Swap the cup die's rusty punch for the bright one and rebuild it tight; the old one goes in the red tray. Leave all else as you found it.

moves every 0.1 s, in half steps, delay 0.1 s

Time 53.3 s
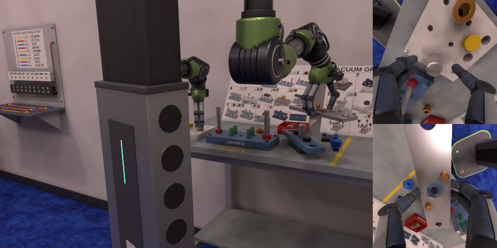C513 R605555519499600500407499462051t500466645i512534647m488534647e539510442 L511578601500600500505500600066t500542645i512459646m488459647e459507514

Lt500488500i500512500m500512500
Lt500488500i500512500m500512500
Lt500488500i500512500m500512500
Lt500488500i500512500m500512500
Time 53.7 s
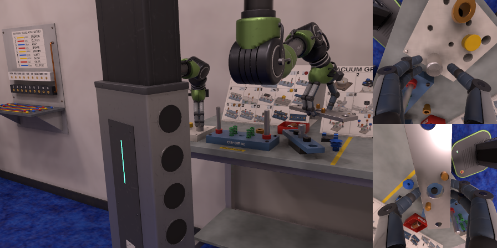C513 R605555519499600500407499462051t500466645i512534647m488534647e539510442 L511578601500600500505500600045t500532645i512469646m488469647e459507514

Lt500488500i500512500m500512500
Lt500488500i500512500m500512500
Lt500494500i500505500m500505500
Lt500494497i500505498m500505498
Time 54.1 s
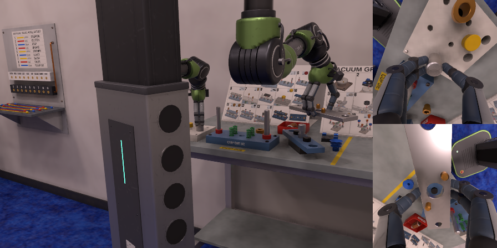C513 R605555519499600500407499462051t500466645i512534647m488534647e539510442 L511578601500600500505500600024t500521646i512480647m488480648e459507514

Lt500486493i500511495m500511495
Lt500480490i500515493m500515493
Li500514494
Lt500480492i500516494m500516494
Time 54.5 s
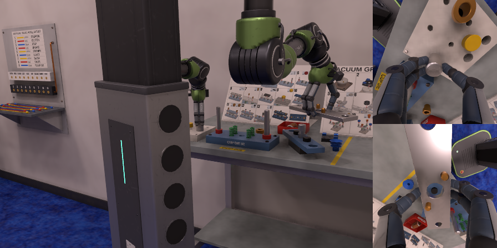C513 R605555519499600500407499462051t500466645i512534647m488534647e539510442 L511578601500600500505500600022t500519644i512480646m488481646e459507514

Lm500517494
Li500517494
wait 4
L500496498
hold
hold
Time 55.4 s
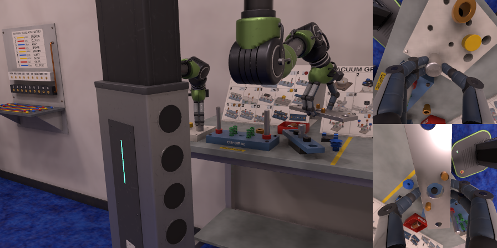C513 R605555519499600500407499462051t500466645i512534647m488534647e539510442 L511578601500600500505500600021t500519644i512480646m488480646e459507514

hold
L498484500
L496470499
L496456497
L500446498
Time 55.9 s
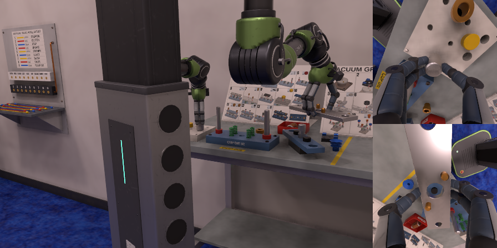C513 R605555519499600500407499462051t500466645i512534647m488534647e539510442 L511576601500600500505500600021t500519644i512480646m488480646e459507514

L515432496500504500500
L533426495500510500500
L568434492500520500500
L597452488500528500500
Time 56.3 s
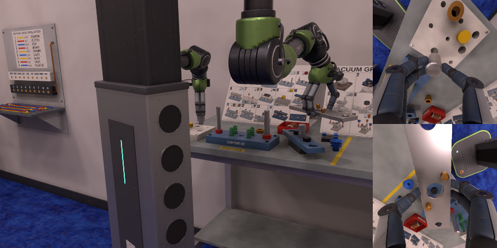C513 R605555519499600500407499462051t500466645i512534647m488534647e539510442 L513566601500600501507499600021t500519644i512480646m488480646e459507515

L614468478500534500500
L617478462498538500500
L606484439498538500500
L593488417498538498500
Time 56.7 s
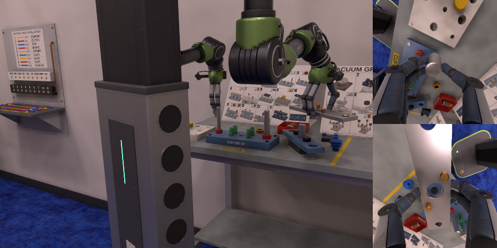C513 R605555519499600500407499462051t500466645i512534647m488534647e539510442 L531560598500600501525499597021t500519644i512480646m488481646e462509524

L574494398500536498500
L558500393500534498500
L542510403498528500500
L529524423498522500500
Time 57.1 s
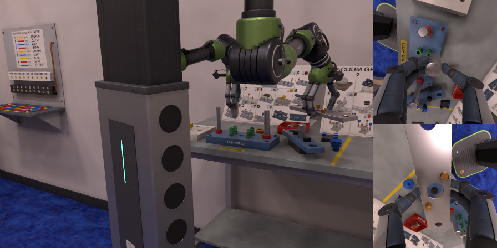C513 R605555519499600500407499462051t500466645i512534647m488534647e539510442 L546559583500600501546499589021t500519644i512480646m488481646e461509528

L517542452
L505554477
L501554492
L496544497
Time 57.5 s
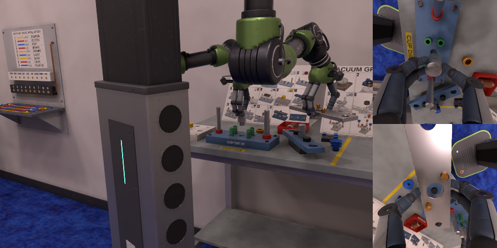C513 R605555519499600500407499462051t500466645i512534647m488534647e539510442 L551565573500600501554500584021t500519644i512480646m488481646e460509529

L496526497
hold
L496502497
hold
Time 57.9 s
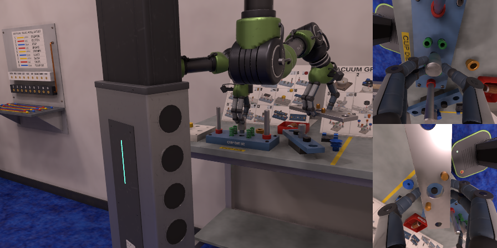C513 R605555519499600500407499462051t500466645i512534647m488534647e539510442 L551571573500600500554500584021t500519644i512480646m488481646e460509529

hold
hold
L498498500
L496502499500502498500
L496506499
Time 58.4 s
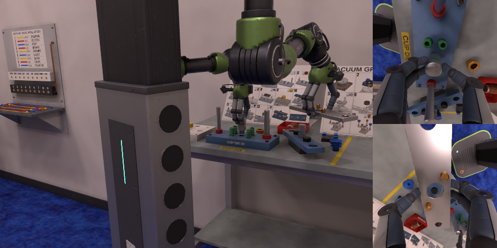C513 R605555519499600500407499462051t500466645i512534647m488534647e539510442 L551572573500600500554500584021t500519644i512480646m488481646e460509529

L496510499
L496510499
L498512500
L498510500t500482493
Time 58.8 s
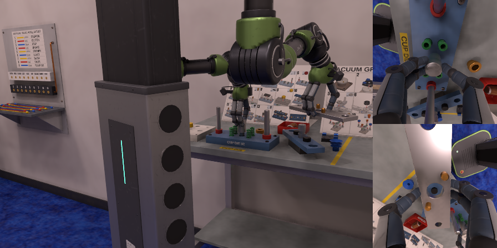C513 R605555519499600500407499462051t500466645i512534647m488534647e539510442 L550574573501600500555499584021t500519644i512480646m488481646e459509529

L498510500
L498514500
L498516500500500500500
L498512500
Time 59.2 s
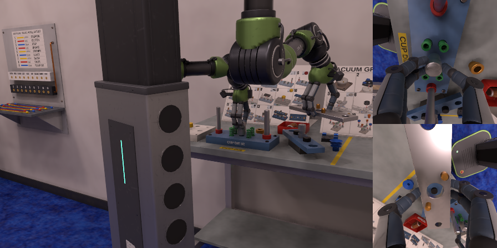C513 R605555518499600500407499462051t500466645i512534647m488534647e539510442 L550576573500600500555500584021t500519644i512480646m488481646e460509529

L498510500
L498506500
hold
Rt500540485i500464486m500465487
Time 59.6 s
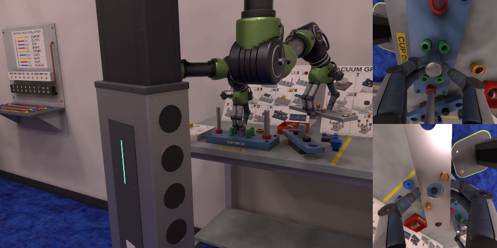C513 R605555518499600500407499462051t500466645i512534647m488534647e539510442 L551578573501600500555500584021t500519644i512480646m488481646e460509529

hold
L498498500
hold
hold
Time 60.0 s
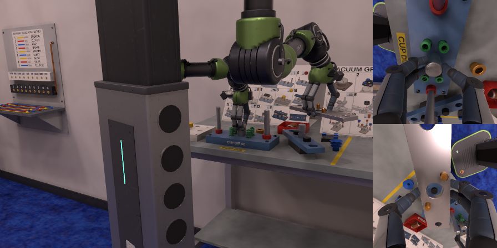C513 R605555519499600500407499462051t500466645i512534646m488534646e539510442 L551578573500600500555500584021t500519644i512480646m488481646e460509529

hold
hold
hold
L498496500
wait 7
L498498500t500486495i500513495m500513495
Lt500495499i500505499m500505499
Lt500501500i500499500m500499500
Lt500502500i500498500m500498500
Lt500503500i500497500m500497500
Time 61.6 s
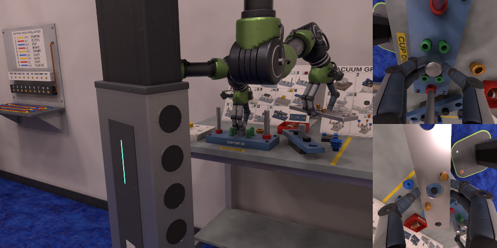C513 R605555519499600500407499462051t500466645i512534646m488534646e539510442 L551577573500600500555500584025t500521645i512478646m488479647e460509529

Lt500504500i500497500m500496500
Lt500512501i500488500m500487500
L496500497t500518501i500482500m500482500
Lt500516500i500485500
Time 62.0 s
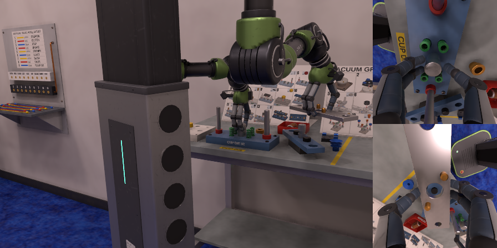C513 R605555519499600500407499462051t500466645i512534646m488534646e539510442 L551577573501600500555500584041t500529645i512471647m488470647e460509529

Li500492500m500492500
Lt500504500
hold
R496492501 L498496500
R486490512500494500500 L496480499
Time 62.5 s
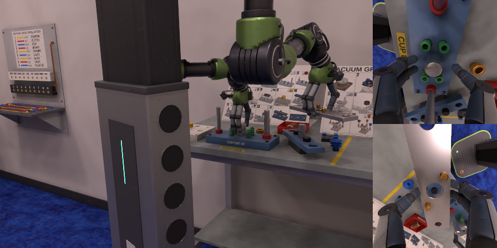C513 R605555519499600500407499462051t500466645i512534646m488534646e539510442 L551578573500600500555500584065t500542646i512460647m488459647e460509529

R474486528500488500500 L496458499
R456484550500478500500 L496428497
R444482567500472500500 L496406499t500504500i500495500m500496500
R431480583500466500500 L485390508t500512500i500487500m500487500
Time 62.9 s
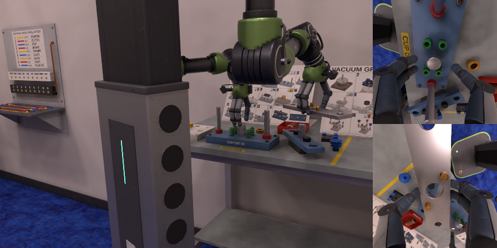C513 R600554524499600500411499455051t500465645i512534646m488534646e540510443 L550570573501600500555499584065t500542646i512459647m488459647e459509529

R424478592498462500500 L467388519500496500500t500520500i500480500m500480500
R417480595498460500500 L440408536500484502500t500525500i500476500m500476500
R413480594500460502500 L414436550500472502500t500521500i500479500m500479500
R412482592500464502500 L396468560500464502500t500513499i500486499m500486499
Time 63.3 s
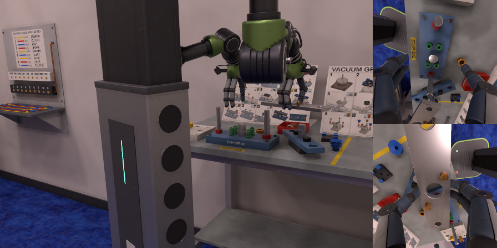C513 R587552540499600498423498436051t500465645i512534646m488534646e544510449 L544552577501600500550500586113t500566646i512436647m488436647e457508527

R408484590500468502500 L389490567500464500500
R407486585502474500500 L389500569502464500500
R405488581502478500500 L389504571502466502500t500501500
R406490577502482500500 L398504564502468502500
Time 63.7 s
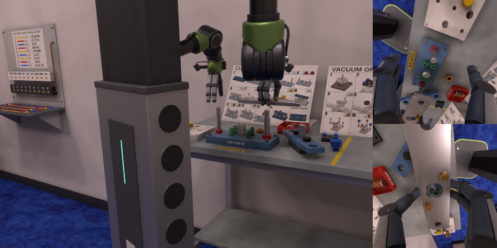C513 R571551556499600497436498423051t500465645i512533646m488533646e546510458 L525550589501600500531500595126t500574645i512426646m488426647e453507519

R408492574502484502500 L409504557502472502500
R418498563500486500500 L427504546502476502500
R432502551500488500500 L445502532502482502500
R450512535 L467500517
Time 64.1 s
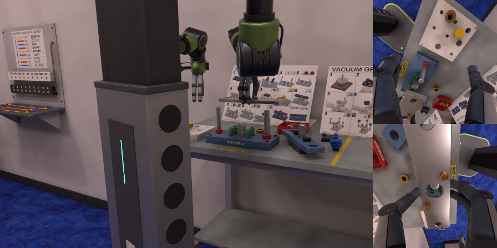C513 R556552568500600497444497417051t500465645i512533646m488533646e545508468 L510551598500600500515500599126t500575645i512426646m488426647e457506512

R467516521 L485500506502496500500
R480512509
hold
hold
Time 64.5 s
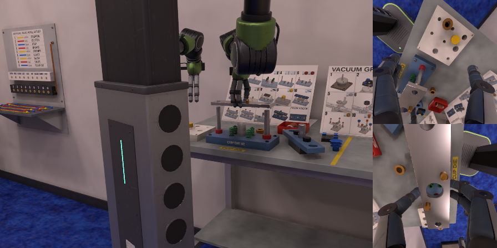C513 R550555572500600497446497416051t500465645i512533646m488533646e543507473 L507551600500600500512500599126t500575645i512426646m488426647e458506511

R500492498502500500500
hold
hold
R499490496
hold
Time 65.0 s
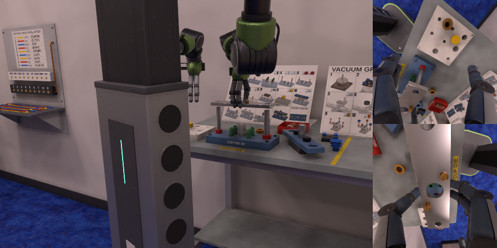C513 R550555572499600498446498416051t500465645i512533646m488533646e543507473 L507551600500600500512500599126t500575645i512426646m488426647e458506511

L501498494
hold
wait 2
R500496498
R499502496502500500500 L498498500t500496500i500505500m500504500
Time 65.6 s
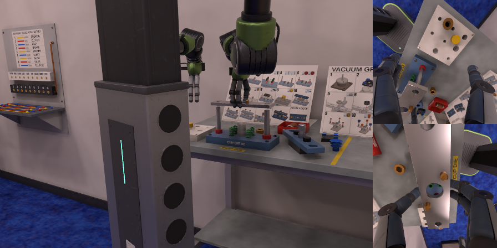C513 R550555572499600498446498416051t500465645i512533646m488533646e543507473 L508551600500600500512500599126t500575645i512426646m488426647e458506511

R499508496 L495506509500494500500t500488500i500512500m500512500
R499512496 L488516525500488500500t500488500i500512500m500512500
R499514496 L479530543500480500500t500489500i500511500m500511500
R498516498 L473542559500474500500t500489500i500511500m500511500
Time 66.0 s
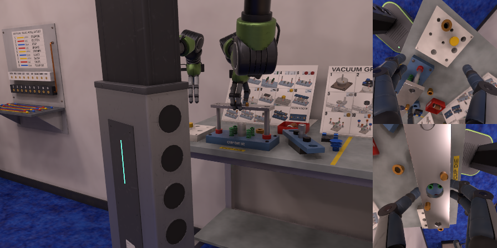C513 R550558572499600498446498416051t500465645i512533646m488533646e543507472 L506553603500600500508500600108t500563646i512438647m488438647e459506511

R498524498 L472558569500468500500t500489500i500512500m500511500
R498532498 L472570569500466500500t500489500i500511500m500511500
R498540498 L475580557502472500500t500489500i500512500m500511500
R499544496 L480582542502484500500t500490500i500505500m500509500
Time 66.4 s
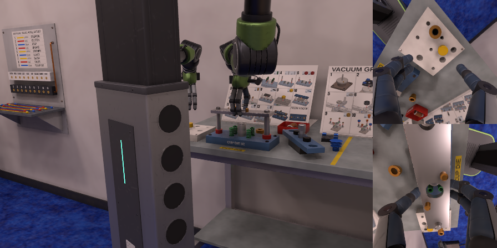C513 R550564572499600498446498416051t500465645i512533646m488533646e543507472 L502564615500600499489501599081t500550646i512452647m488451647e466509518

R499538496 L487576522t500496500i500505500m500504500
R499530496 L492566511t500501500i500501500m500500499
R501524496 L498552502t500495499i500506499m500504499
R501520496 L498542500t500498500i500502500m500502500
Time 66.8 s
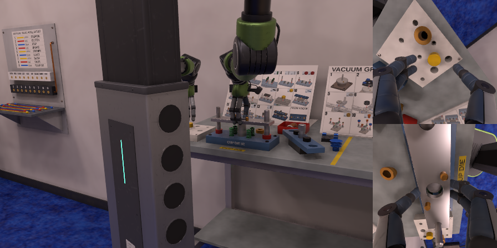C513 R550572572499600498446498416051t500465645i512533646m488533646e543507472 L499577619500600499485501599070t500545646i512457647m488457647e469509523

R500518498 L498534498t500491499i500506500m500507500
R498516498 L499530496t500501500i500499500m500500501
R498508498 L501520496t500502500m500499500
Rt500542483i500466487m500467488
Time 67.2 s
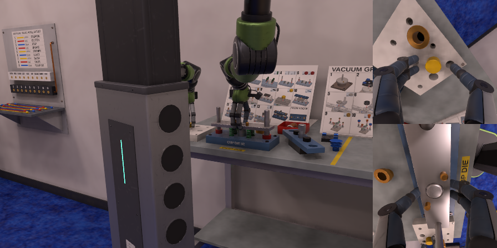C513 R550577572499600498446498416051t500465645i512533646m488533646e543507473 L499583619500600500485500599062t500540645i512461646m488461647e469510524

hold
L499498496t500496500i500504500m500504500
Lt500488500i500512500m500512500
Lt500488500i500512500m500512500
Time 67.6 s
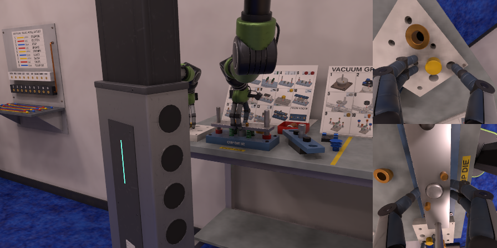C513 R550577572499600499446499416051t500465645i512533646m488533646e543507473 L500584619500600500485500599062t500540646i512461646m488461647e470510524

Lt500488500i500512500m500512500
Lt500488500i500512500m500512500
Lt500488500i500512500m500512500
Lt500488500i500512500m500512500
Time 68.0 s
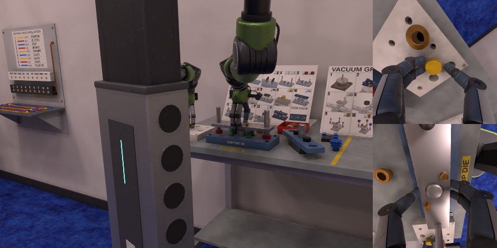C513 R550577572499600499446499416051t500465645i512533646m488533646e543507473 L499584619500600500485500599031t500524646i512476647m488476647e470510524

Lt500498499i500505500m500505500
Lt500493497i500502498m500502498
Lm500503498
Lt500487497i500506498m500507498
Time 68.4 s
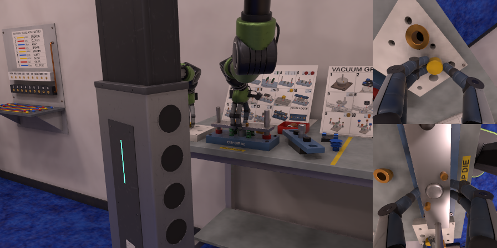C513 R550577572499600499446499416051t500465645i512533646m488533646e543507472 L499584619500600500485500599024t500522646i512480646m488480647e469510524

Li500509498m500509498
Lt500489497i500510498m500510497
Lt500488496i500511497m500511496
Lm500512497
Lt500487495i500511496m500512496
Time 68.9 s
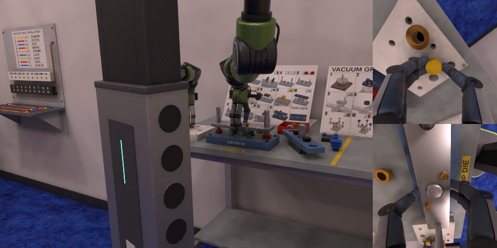C513 R550577572499600499446499416051t500465645i512533646m488533646e543507472 L499584619500600500485500599023t500520646i512480647m488480647e469510524

Lt500486495i500512496m500513496
R500492498500500500500 Lt500485495i500513496
hold
Lt500484494i500514496m500515495
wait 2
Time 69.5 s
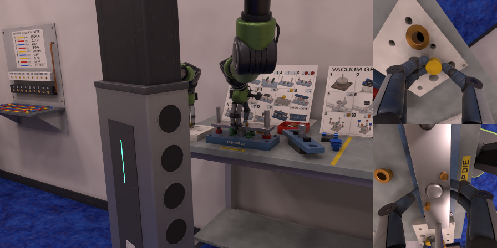C513 R550577572500600499446499416051t500465645i512533646m488533646e543507472 L499584619500600500485500599022t500520646i512481647m488480647e469510524

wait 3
R499498496t500531491i500475493m500476493
Rt500509499i500492499m500493499
Rt500499500i500501500m500501500
Rt500498500i500502500m500502500
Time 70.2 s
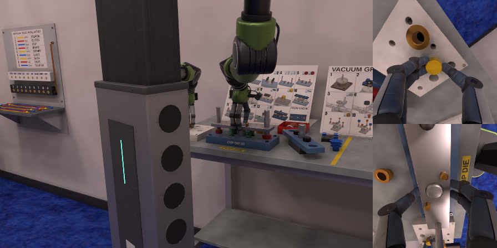C513 R550577572500600499446499416053t500464646i512534646m488534646e543507472 L499584619500600500485500599022t500520646i512481647m488481647e469510524

Rt500497500i500503500m500503500
Rt500497500i500504500m500504500
R500500498t500487500i500512500m500512500
Rt500488500m500512500
Rt500492500i500509500
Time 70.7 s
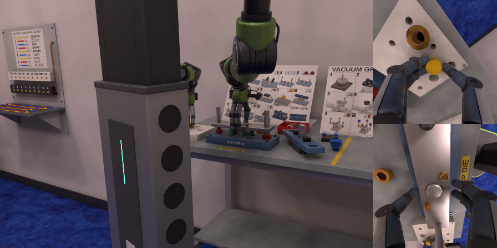C513 R550577572500600499446499416071t500455646i512543647m488543647e543507473 L499584619500600500485500599022t500520646i512481647m488481647e470510524

Ri500504500
R501496496
R499482496
R499462496500500502500 L500496498
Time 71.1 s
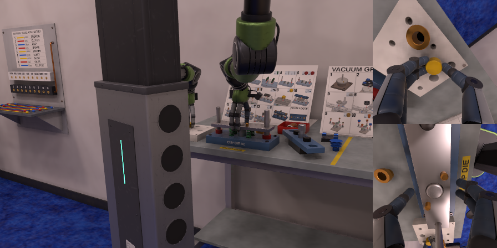C513 R550576572499600499446499416082t500450646i512549647m488549646e543507473 L499584619500600500485500599022t500520646i512481647m488480647e470510524

R498436498 L498486498
R503412496 L498472498
R507394493 L498454498
R514388488500502500500 L501438496
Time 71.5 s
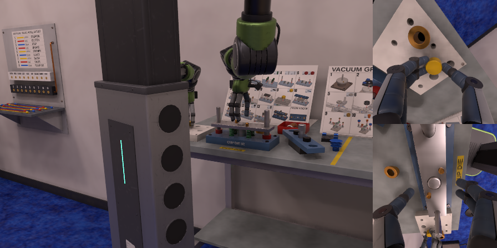C513 R550565572499600499446498416082t500450646i512549647m488549646e544508472 L499581619500600500485500599022t500520646i512481647m488480647e469510524

R529406482500512500500 L503416494
R542432476498522500500 L512400488
R555462470498534500500 L532394472500508500500
R562482465498540500500 L553402453500516500500t500482493i500516494m500516494
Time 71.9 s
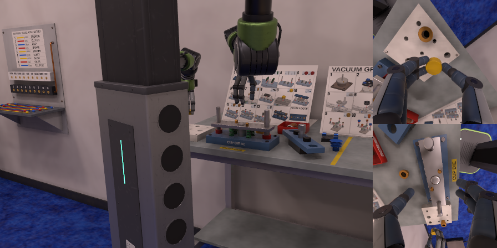C513 R555550569498600499439498421082t500450646i512549647m488549646e544508471 L500567618500600500485500599022t500520646i512481647m488480647e468509522

R568500461500542502500 L572426434500526500500t500480492i500517493m500518493
R573510458500544502500 L585452419500532500500t500478491i500519493m500519493
R575516454498544500500 L594472413498536500500
R577516455498544500500 L598482409498536500500i500518493
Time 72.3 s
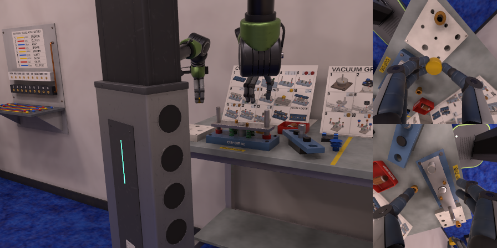C513 R567550563497600499421497439082t500450646i512549647m488549646e546508468 L513555608500600501500499600021t500520646i512481647m488481647e464509520

R577516455498544500500 L600488408498536500500
R577516457500544500500 L598494407498538500500
R577518455500544500500 L594498409498540498500
R577518455500542500500 L590500410498544498500
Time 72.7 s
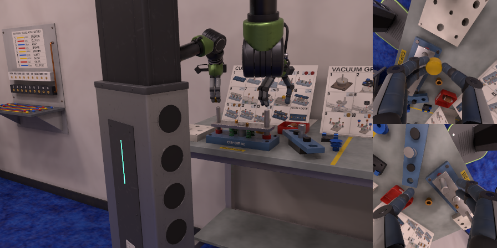C513 R581553556496600499408496462082t500450646i512549647m488549646e548509466 L530553592499600500522500598021t500520646i512481646m488481647e459508522

R577518455498542500500 L586504411498546498500
R573518458498542500500 L577510414498544498500
R562528465498536500500 L563524428498536498500
R547536470500528500500 L546542446498526500500
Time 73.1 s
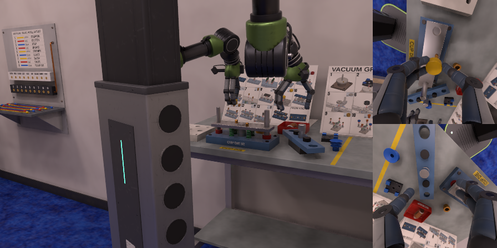C513 R594557549495600500401495486082t500450646i512549647m488549646e550509465 L545554578500600500547500588021t500520646i512482646m488481647e458509527

R529544480500518500500 L529560466
R514542488 L515570482
R505528495 L505564491500502498500
L500550498500502498500
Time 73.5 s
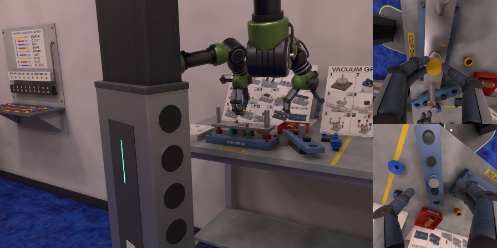C513 R600564546495600500400495496082t500450646i512549647m488549646e551509465 L550564572499600500554501584021t500520646i512482646m488481647e459509529

L498530498
Lt500485495i500513495m500514495
hold
hold
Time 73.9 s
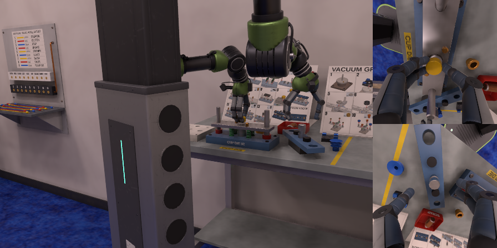C513 R600565546495600500400495496082t500450646i512549647m488549646e551509465 L550569572500600500555500584022t500520646i512482646m488481647e459509529

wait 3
L498498500
hold
L500500500
L500500500
hold
hold
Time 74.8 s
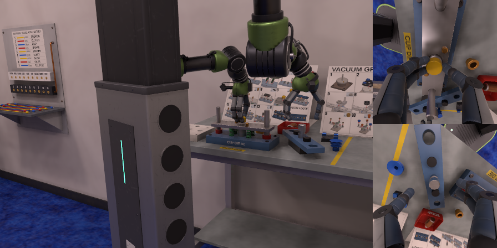C513 R600565546495600500400495496082t500450646i512549647m488549646e551509465 L550570572500600500555500584022t500520646i512482646m488481647e459509529

R498502498
R498516500 L498500500
R498534500 L498504500
R498558500500498500500 L498506500
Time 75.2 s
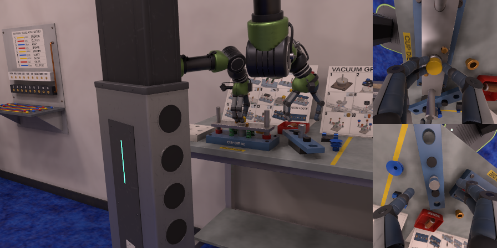C513 R600566546495600500400495496082t500450646i512549647m488549646e551509465 L550570573500600500555500584022t500520646i512482646m488481647e459509529

R500574500 L498506500
R500580500500498498500 L498506500
R500574502 L498506500
R498562502
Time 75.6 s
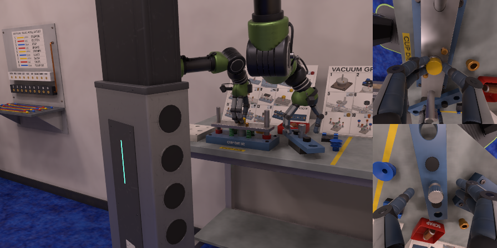C513 R600579546495600500400495495082t500450646i512549647m488549646e552508467 L550571573500600500555500584022t500520646i512482646m488481647e459509529

R498550500
R498540498
R501534496
R500522498
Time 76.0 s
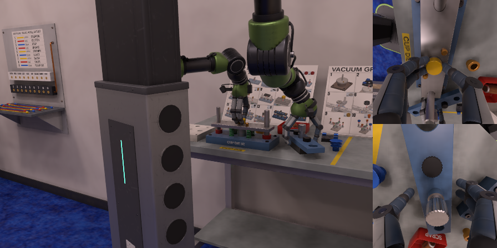C513 R600588546496600500400496495082t500450646i512549647m488549646e552508469 L550571573500600500555500584022t500520646i512482646m488481647e459509529

hold
hold
Rt500504500i500496500m500495500 Lt500488496i500510496m500511496
Rt500511500i500488500m500488500 Lt500496499i500503499m500504499
Rt500511500i500488500m500488500 Lt500501500i500499500m500499500
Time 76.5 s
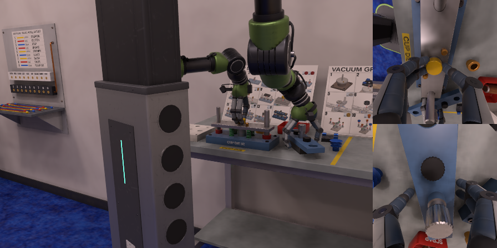C513 R600590546496600500400496495080t500451646i512548647m488548646e553508469 L550571573500600500555500584022t500520646i512482646m488481647e459509529

Rt500511500i500488500m500488500 Lt500502500i500498500m500498500
Rt500512500i500488500m500488500 Lt500503500i500497500m500497500
Rt500512500i500488500m500488500 Lt500504500i500496500m500496500
Rt500506498i500495499m500495499 Lt500511500i500488500m500488500
